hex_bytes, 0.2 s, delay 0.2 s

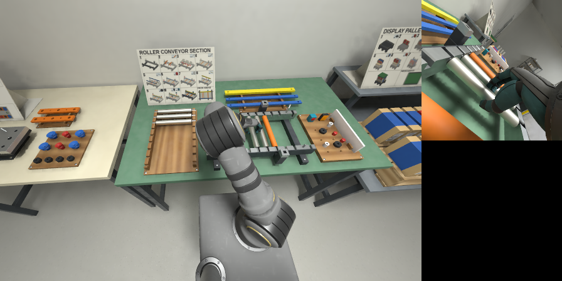R 206 595 465, 31 95 3, 95 -31 7, 28, tips 13 19 104, 20 60 106, 6 59 106. Base. Camera 1466, 0 82 57, 100 0 0

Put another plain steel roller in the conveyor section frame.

82D7D66FB80282C785A62800800800800800800800800800800800800
